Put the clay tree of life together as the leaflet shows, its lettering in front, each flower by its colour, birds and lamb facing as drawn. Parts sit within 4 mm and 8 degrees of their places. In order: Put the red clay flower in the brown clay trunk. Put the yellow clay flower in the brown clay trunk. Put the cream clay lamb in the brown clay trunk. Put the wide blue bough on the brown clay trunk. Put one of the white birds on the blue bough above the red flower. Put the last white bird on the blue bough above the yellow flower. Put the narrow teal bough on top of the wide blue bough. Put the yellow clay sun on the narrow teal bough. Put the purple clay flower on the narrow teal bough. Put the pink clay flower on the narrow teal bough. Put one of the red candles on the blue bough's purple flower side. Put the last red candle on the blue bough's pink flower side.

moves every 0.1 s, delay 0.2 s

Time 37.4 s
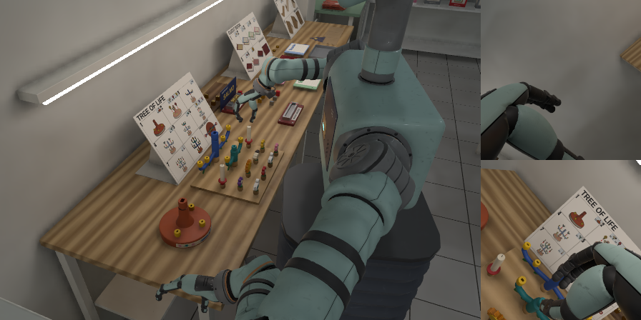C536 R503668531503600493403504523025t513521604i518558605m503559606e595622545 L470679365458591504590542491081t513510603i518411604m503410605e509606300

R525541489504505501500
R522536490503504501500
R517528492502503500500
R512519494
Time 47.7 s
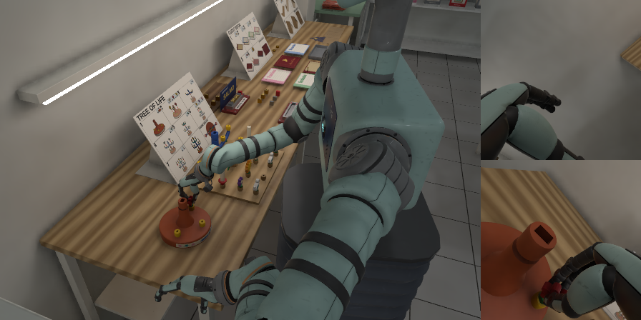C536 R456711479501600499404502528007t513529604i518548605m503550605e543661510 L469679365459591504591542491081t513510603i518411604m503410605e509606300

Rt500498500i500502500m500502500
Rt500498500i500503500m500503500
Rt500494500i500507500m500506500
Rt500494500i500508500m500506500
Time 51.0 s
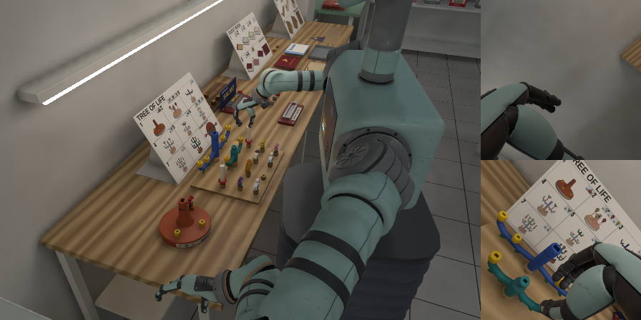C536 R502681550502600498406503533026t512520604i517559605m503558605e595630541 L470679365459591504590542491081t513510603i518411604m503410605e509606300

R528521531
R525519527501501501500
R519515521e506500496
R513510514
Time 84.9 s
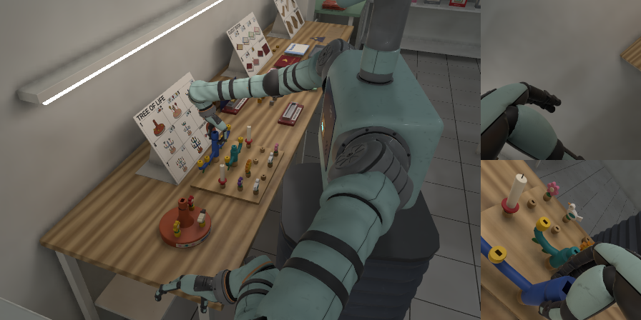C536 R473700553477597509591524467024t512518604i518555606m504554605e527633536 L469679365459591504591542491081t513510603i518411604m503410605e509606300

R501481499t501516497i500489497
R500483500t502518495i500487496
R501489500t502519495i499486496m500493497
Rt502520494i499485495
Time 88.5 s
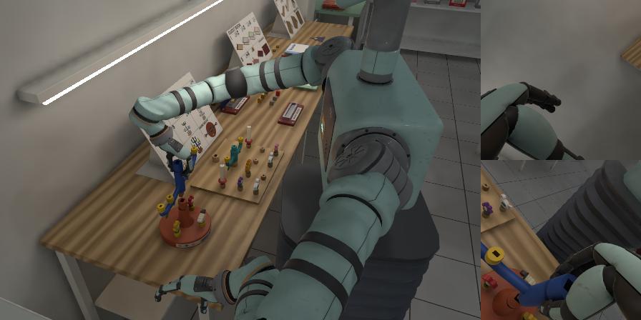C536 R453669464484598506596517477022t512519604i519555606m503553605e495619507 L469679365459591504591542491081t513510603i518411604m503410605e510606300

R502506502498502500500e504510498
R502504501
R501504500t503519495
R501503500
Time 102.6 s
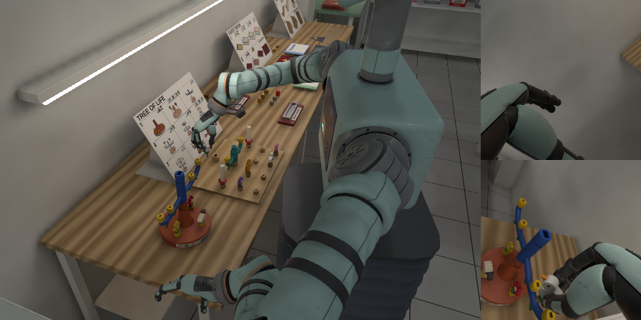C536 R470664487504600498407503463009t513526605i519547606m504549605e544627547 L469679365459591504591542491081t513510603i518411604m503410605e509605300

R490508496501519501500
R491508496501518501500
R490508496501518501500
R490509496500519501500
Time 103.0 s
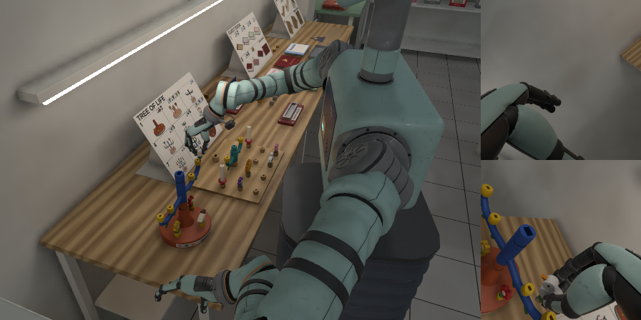C536 R465667486502600499400501492009t513526605i519547606m504549605e539634541 L469679365459591504591542491081t513510603i518411604m503410605e509605300

R491509496500517501500
R492508497501515500500
R494506498501512500500
R497504498500508501500
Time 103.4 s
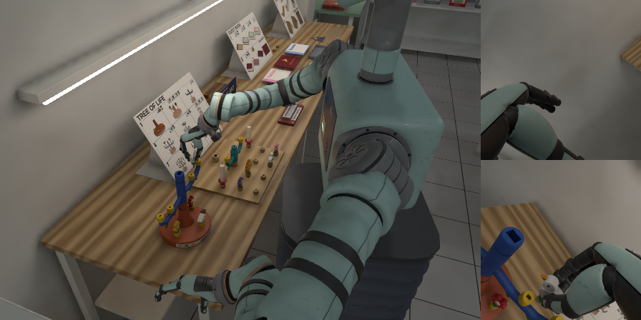C536 R460672484500600499402500519009t513526605i519547606m504549605e534641533 L469679365459591504591542491081t513510603i518411604m503410605e509605300

R499501499500504501500
hold
R501499501500500500500
hold
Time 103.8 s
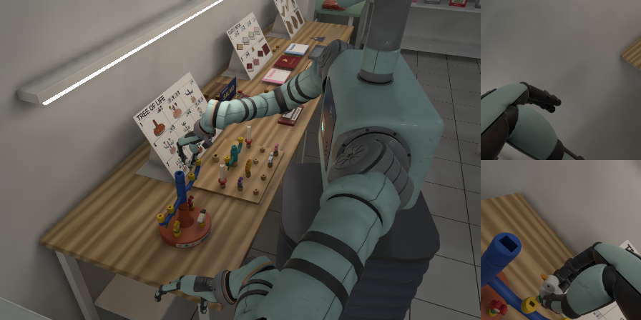C536 R458674483500600499405500532009t513526605i519547606m504549605e532644528 L469679365459591504591542491081t513510603i518411604m503410605e509605300

hold
R502502501
R502506502
R502507501
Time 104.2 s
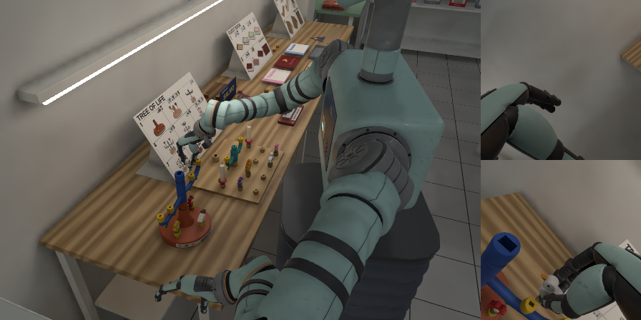C536 R458674483500600499405500532009t513526605i519547606m504549605e532644528 L469679365459591504591542491081t513510603i518411604m503410605e509605300

R501506501
R501505500
R501504500
R501503500
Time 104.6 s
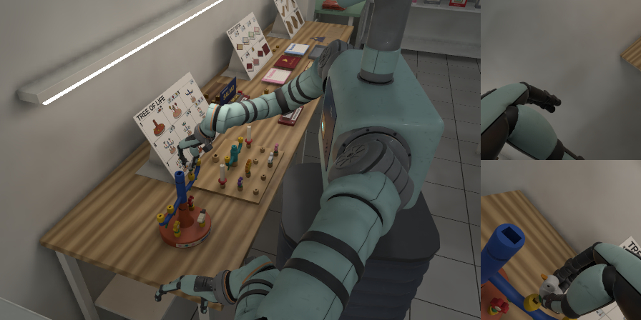C536 R458678484500600499405500532009t513526605i519547606m504549605e533645528 L469679365459591504591542491081t513510603i518411604m503410605e509605300

R501502500
hold
hold
R501499501
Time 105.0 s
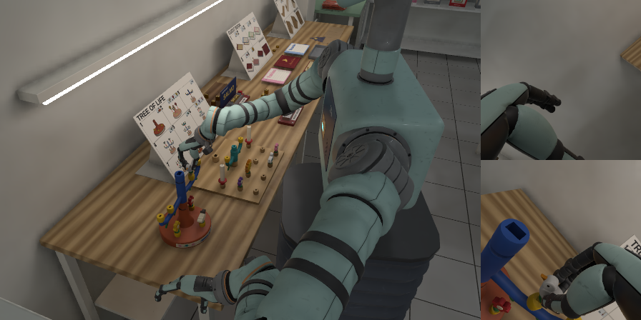C536 R458680483500600499405500532009t513526605i519547606m504549605e534645528 L469679365459591504591542491081t513510603i518411604m503410605e509605300

hold
hold
R501502500
R500505500
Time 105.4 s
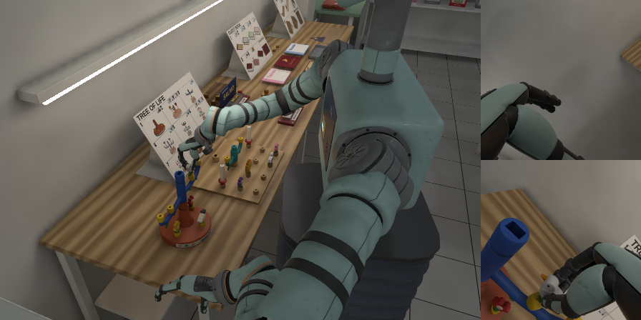C536 R458680484500600499405500532009t513526605i519547606m504549605e534645528 L469679365459591504591542491081t513510603i518411604m503410605e509605300

R500505501
R500503501
hold
hold
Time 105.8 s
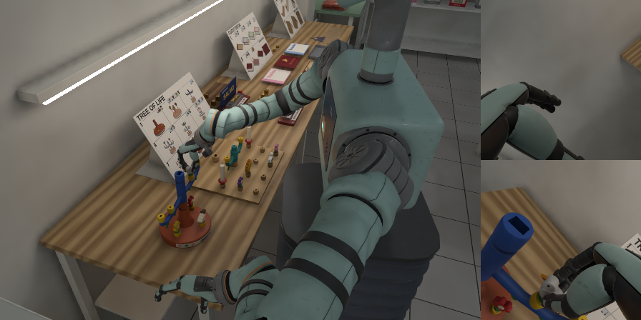C536 R457682484500600499405500532009t513526605i519547606m504549605e534646528 L469679365459591504591542491081t513510603i518411604m503410605e509605300

R501499500
hold
Rt502513496i498491497m500496498
Rt501504499i499497499m500499499
Rt500499500i500501500m500501500
Rt500499500m500502500
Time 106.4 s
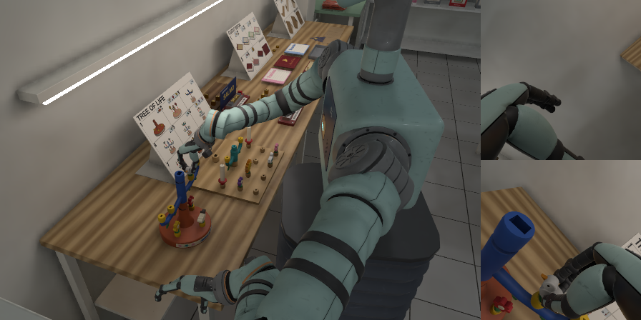C536 R457682484500600499405500532009t513526605i518548606m504549605e534646528 L469679365459591504591542491081t513510603i518411604m503410605e509605300

Rt500498500i501501500m500502500
Rt500498500i500502500m500503500
Rt500495499i500507499m500505500
Rt500494500i499511499m500508500
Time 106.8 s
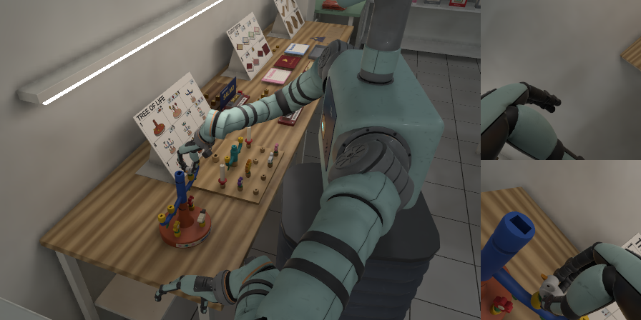C536 R457682484500600499405500532014t513524605i519549606m504551605e534646528 L469679365459591504591542491081t513510603i518411604m503410605e509605300

Rt500497500i499509499
Ri499504500
hold
hold
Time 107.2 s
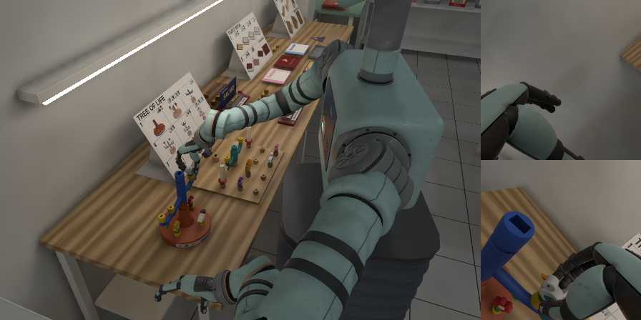C536 R457682484500600499405500532027t513519605i518559605m504559605e534646528 L469679365459591504591542491081t513510603i518411604m503410605e509605300

hold
R501495500
R501491500
R501487500
R502483502
R507480509
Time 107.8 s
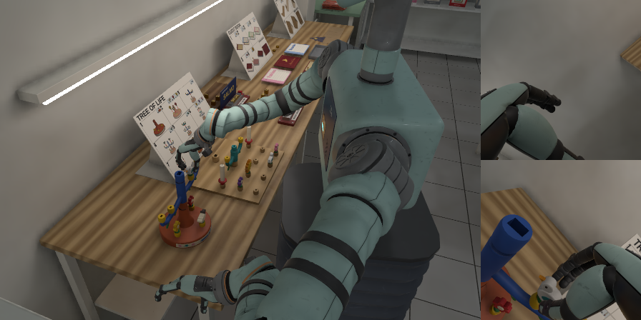C536 R457681484500600499405500532027t513519605i518559606m504559605e534646528 L469679365459591504591542491081t513510603i518411604m503410605e509605300

R514478518499500499500
R520476528497500497500
R525475535495500496500
R527477539493500494500
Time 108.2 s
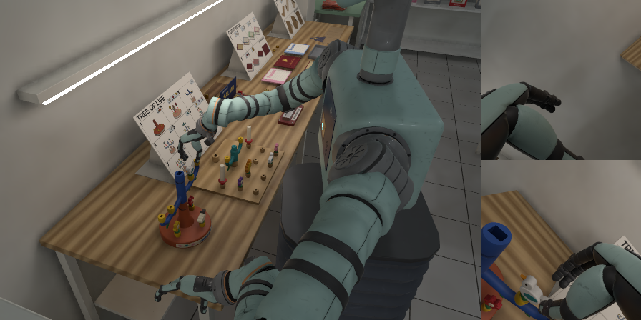C536 R460673488500600499405501532027t513519605i518559606m504559605e536643532 L469679365459591504591542491081t513510603i518411604m503410605e509605300

R528480540493499493500
R530484540494499494500
R531488539494499495500
R533494538496500496500
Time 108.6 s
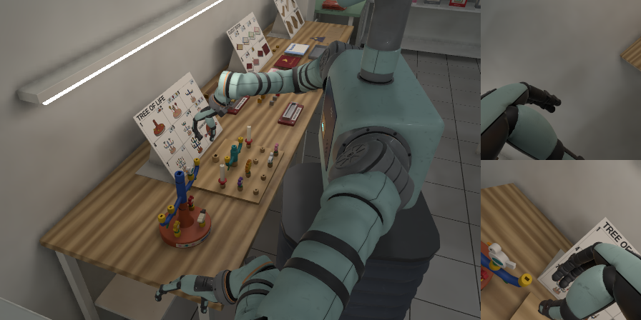C536 R471663504508599490406511531027t513519605i518559606m504559605e548631545 L469679365459591504590542491081t513510603i518411604m503410605e509605300

R535499537498500497500e548481508
R537506534500500499500e550490500
R538512531502501501500e551500492
R538517529504501502500
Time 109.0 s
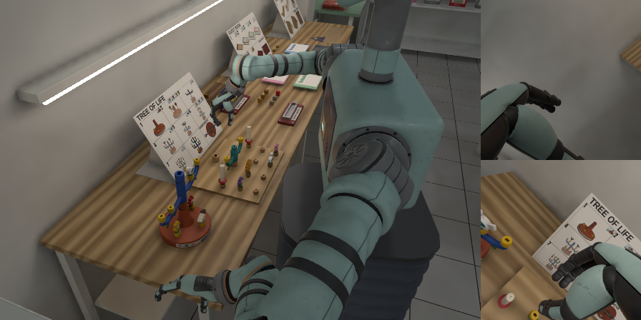C536 R485661521514598483406518529027t513519605i518559606m504559605e569620552 L469679365459591504591542491081t513510603i518411604m503410605e509606300

R538522526506501503500
R538526523507501504500
R538529520507502505500
R537531516507502505500
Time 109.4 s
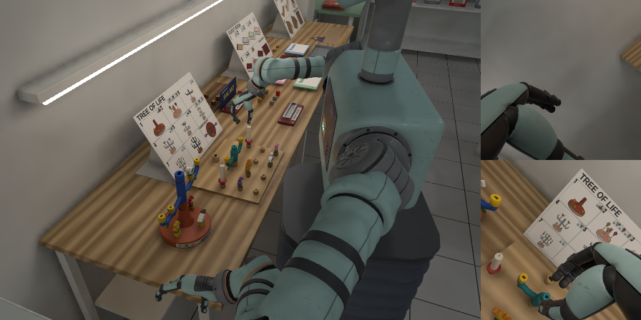C536 R501668534510599488406513531027t513519605i518559606m504559605e592622547 L470679365459591504590542491081t513510603i518411604m503410605e509606300

R535533512506501504500
R531532509505501503500
R527530507
R520524504502500501500
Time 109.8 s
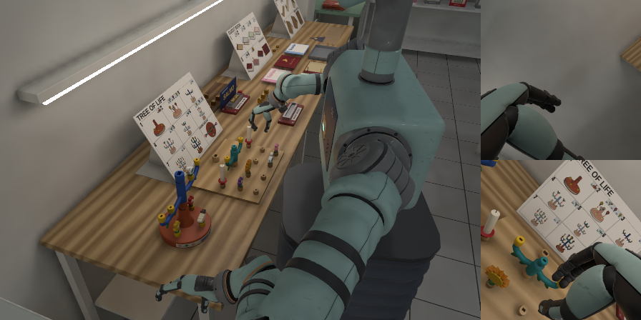C536 R517682542502600497406503533027t513519605i518559606m504559605e611628533 L470679365459591504590542491081t513510603i518411604m503410605e509606300

R513517502
R507508501
hold
hold
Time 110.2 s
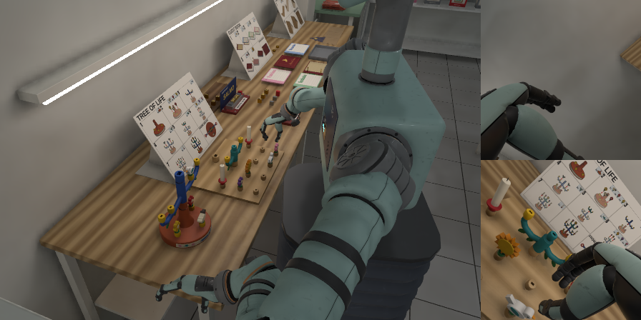C536 R526694545500600500406500534027t513519605i518559606m504559605e618630525 L470679365459591504590542491081t513510603i518411604m503410605e509606300

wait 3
R499499500
hold
hold
R499509500
R499519499
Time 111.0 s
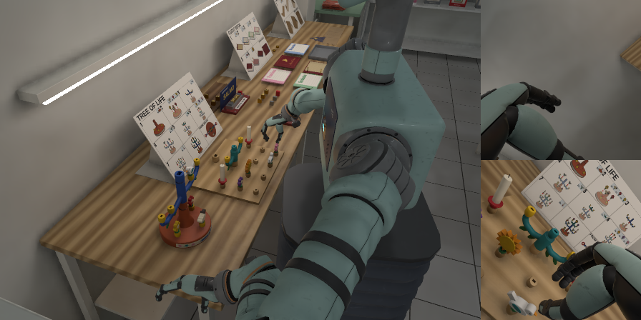C536 R527694545500600500406500534027t513519605i518559606m504559605e618630525 L470679365459591504590542491081t513510603i518411604m503410605e509606300

R499527499
R499533500
R499532500
R500526499
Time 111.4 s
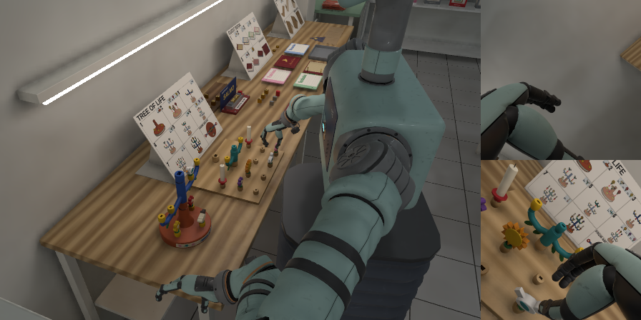C536 R527702545500600500406500534027t513519605i518559606m504559605e616634523 L470679365459591504590542491081t513510603i518411604m503410605e509606300

R500518499
R500511500
R500505500
hold
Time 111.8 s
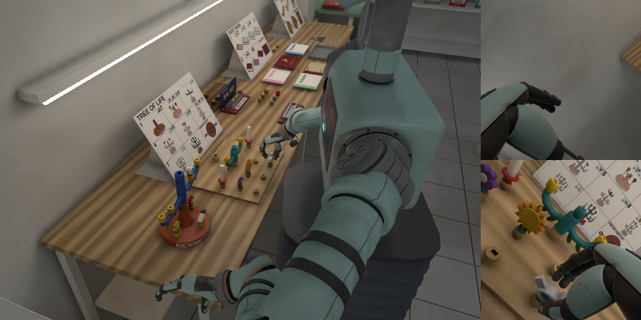C536 R526715545500600500406500534027t513519605i518559606m504559605e612640520 L470679365459591504590542491081t513510603i518411604m503410605e509606300

hold
hold
R500499500t500507500i500494500m499495500
hold
Rt500507500i500493500m500495500
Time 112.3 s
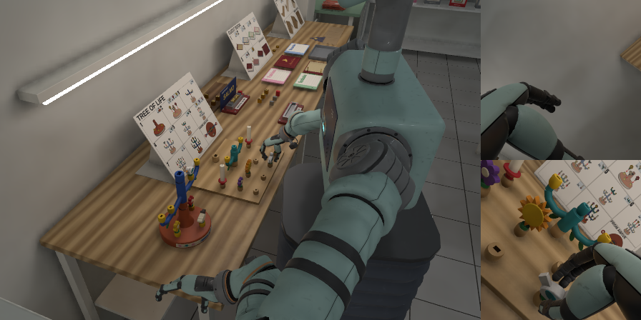C536 R526716545500600500406500534027t513519605i518559606m504559605e612641520 L470679365459591504590542491081t513510603i518411604m503410605e509606300

Rt500506500i500493500m500495500
Rt499506500i500493500m500495500
Rt499502500i500498500m500495500
Rt500503499i500496499m500499500
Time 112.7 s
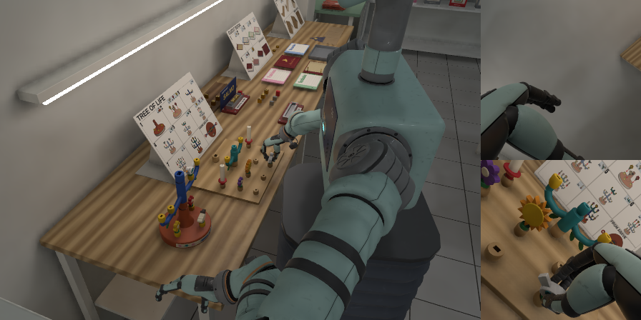C536 R526716545500600500406500534012t513527605i518551606m503553606e612641520 L470679365459591504590542491081t513510603i518411604m503410605e509606300

Rt501509497i500493498m500498499
Rt501515495i499490496m500497498
Rt501516494i499488495m500495497
R500497500
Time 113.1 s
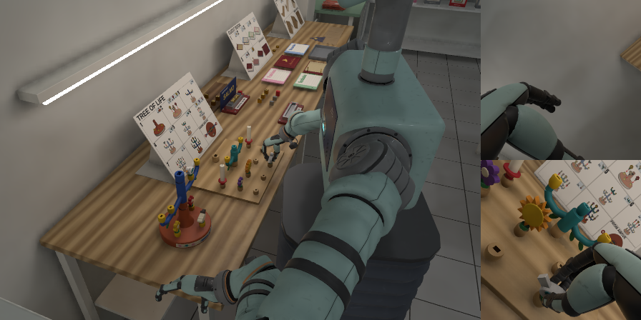C536 R526716545500600500406500534010t513528605i518550606m503551606e612641520 L470679365459591504590542491081t513510603i518411604m503410605e509606300

R500495500t502515495
R500492500i499489496
R500488500
R500487500
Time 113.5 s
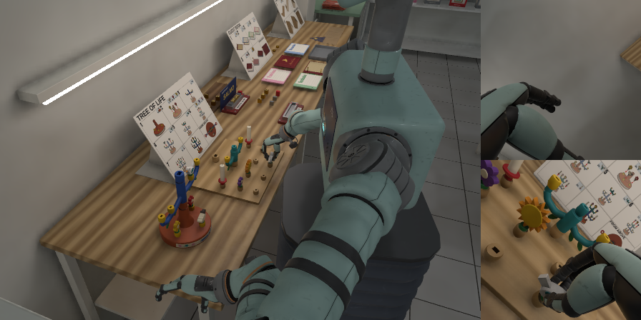C536 R526715545500600500406500534009t513528605i518549606m503551605e612640520 L470679365459591504590542491081t513510603i518411604m503410605e509606300

R500486500e504497499
R501489500
hold
hold
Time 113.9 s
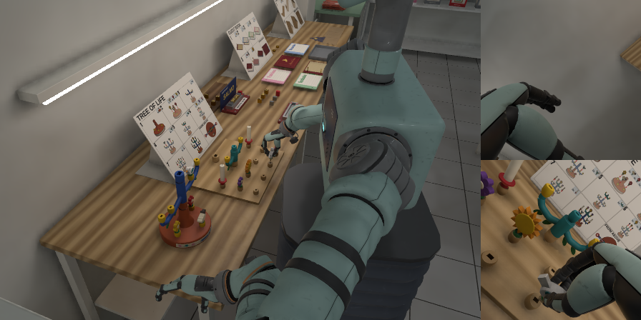C536 R526710545500600500406500534009t513528605i517549606m503551605e614639521 L470679365459591504590542491081t513510603i518411604m503410605e509606300

R499499500
hold
R496494499
R489486496
R481476494
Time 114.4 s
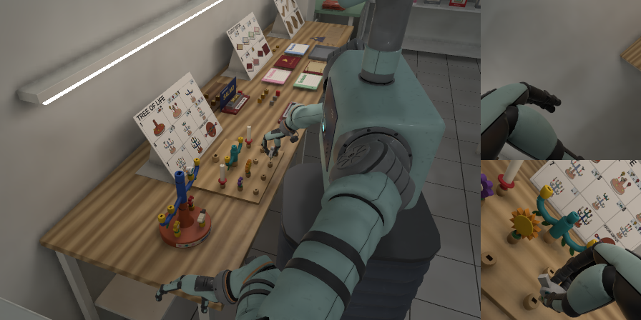C536 R526709545500600500406500534009t513528605i517549606m503551605e614638521 L470679365459591504590542491081t513510603i518411604m503410605e509606300

R474469492499500499500
R469464490
R466461488500500499500
R466460487500500498500
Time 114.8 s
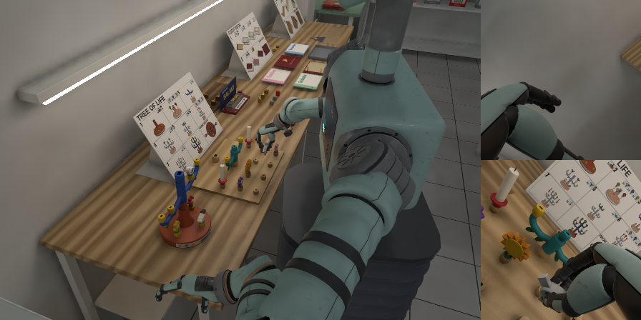C536 R519700542500600499406501534009t513528605i517549606m503551605e611639523 L470679365459591504590542491081t513510603i518411604m503410605e509606300

R466460486
R465460485499499498500
R465461483499499498500 L500499500
R465462481500499498500
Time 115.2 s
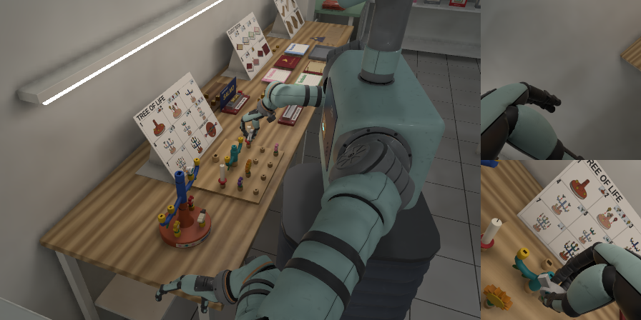C536 R504683536502600499406503534009t513528605i517549606m503551605e598641531 L470679365459591504590542491081t513510603i518411604m503410605e509606300

R465464480500499497500
R465466477499500497500
R466468473499500498500m501497499
R467471469499499498500e442492505
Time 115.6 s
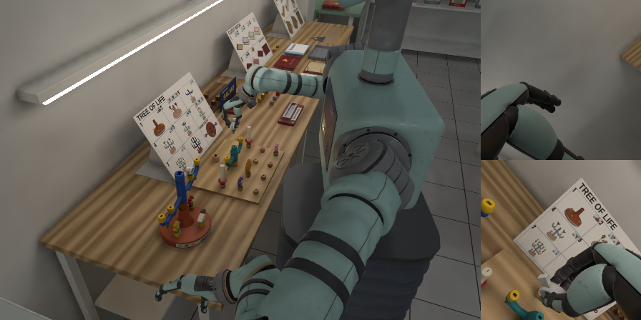C536 R488667528506600499406506533009t513528605i517549606m503551605e577639541 L469679365459591504590542491081t513510603i518411604m503410605e509606300

R468475465499499498500e442494498
R470479461e444494493
R471482458e446494488
R473485456e449496482
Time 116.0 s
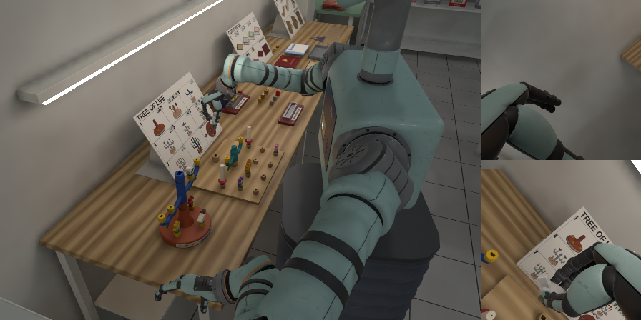C536 R474655515510599499406510533009t513528605i517549606m504551605e551635544 L469679365459591504591542491081t513510603i518411604m503410605e509606300

R475487454e452497478
R477490453499499502500e457499474
R478493452e460500471
R480496452499500503500e464501468
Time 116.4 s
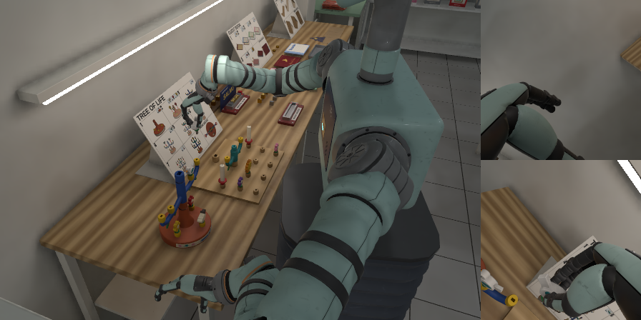C536 R461649495510599499406510532009t513528605i517549606m504551605e528633536 L469679365459591504591542491081t513510603i518411604m503410605e509606300

R481499451499500504500e469503465
R483504451499500504500e474505463
R486511453499500503500e481508463
R490521456499500503500
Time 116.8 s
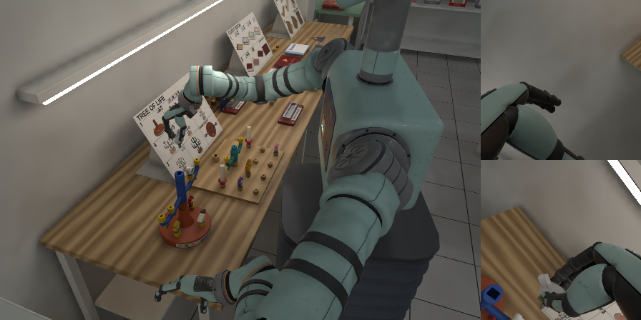C536 R451648473507600498406507532009t513528605i517549606m504551605e511633522 L469679365459591504591542491081t513510603i518411604m503410605e509606300

R494531461499500504500
R499537469
R503538478
R505534486499499502500
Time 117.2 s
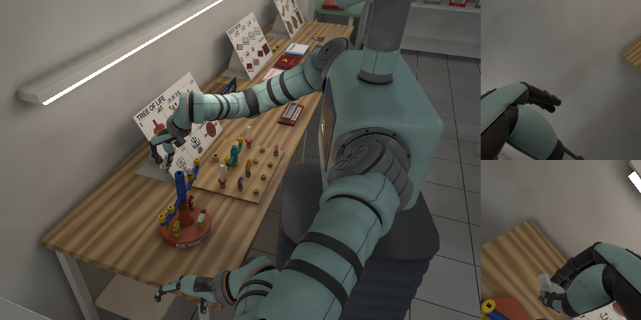C536 R446657453503600498405503532009t513528605i517549606m504551605e506637506 L469679364459591504591542491081t513510603i518411604m503410605e509606300

R505527492
R504517497
R503507500
hold
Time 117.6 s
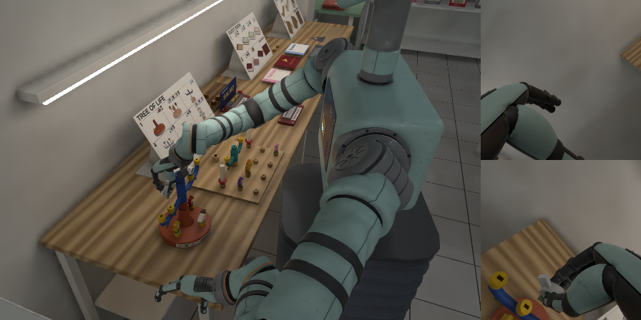C536 R447672445501600498405502532009t513528605i517549606m504551605e508642502 L469679365459591504591542491081t513510603i518411604m503410605e509606300

R501499501
hold
R502501501t503516494
R503505501501500500500
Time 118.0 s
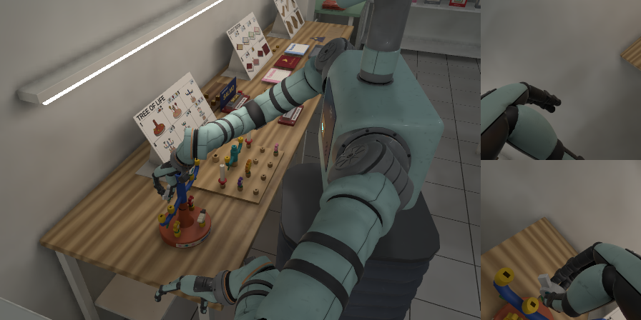C536 R447674445501600497405502532009t513528605i517549606m504551605e509643502 L469679365459591504591542491081t513510603i518411604m503410605e509606300

R502507501501499500500e499498501
R502506500
R502504501500499500500
R501504501
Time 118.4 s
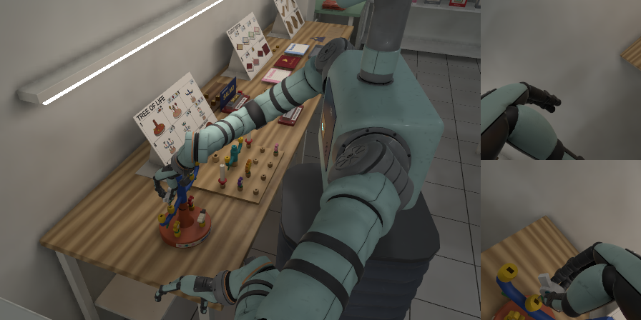C536 R448677445501600498405501531009t513529605i517550606m504551605e509643502 L469679365459591504591542491081t513510603i518411604m503410605e509606300

R501503501
R501503501
R501502501
hold
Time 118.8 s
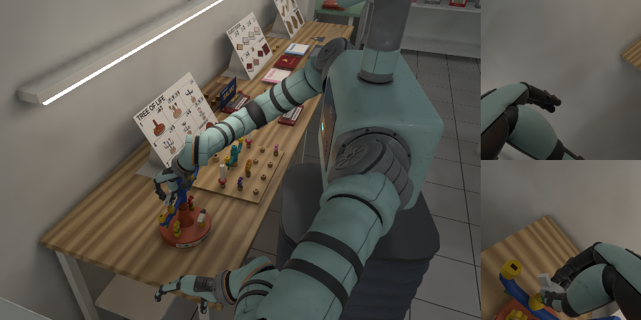C536 R448679445501600498405502530009t513529605i517550606m504551605e509643502 L469679365459591504591542491081t513510603i518411604m503410605e509606300

hold
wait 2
R502498501
R503498501
hold
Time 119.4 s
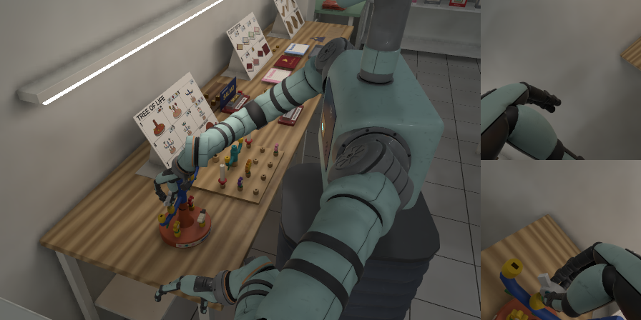C536 R448680445501600498405502530009t513529605i517550606m504551605e509643502 L469679365459591504591542491081t513510603i518411604m503410605e509606300

hold
hold
R501502501
R501505501
R501505501
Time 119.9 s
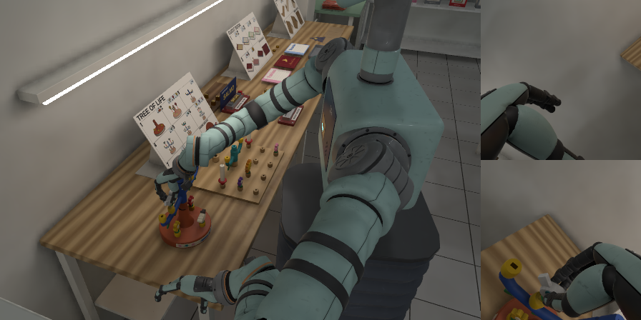C536 R448680445501600498405502530009t513529605i517550606m504551605e510643503 L469679365459591504591542491081t513510603i518411604m503410605e509606300

R501503501
R502501501
hold
hold
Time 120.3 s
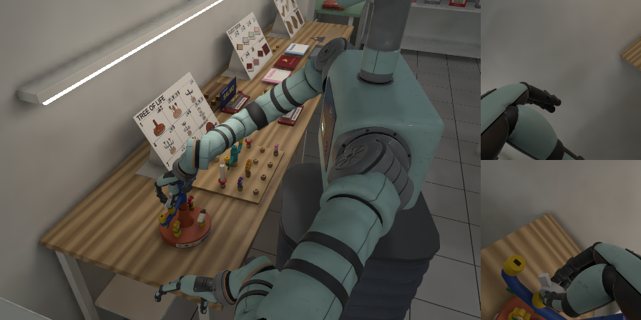C536 R448682445501600498405502530009t513529605i517550606m504551605e510644502 L469679365459591504591542491081t513510603i518411604m503410605e509606300

hold
Rt501508498i500494498m500498499
Rt500499500i500499500m500499500
Ri500501500m500501500
Rt500499500i500502500m500502500
Rt500499500i500502500m500503500
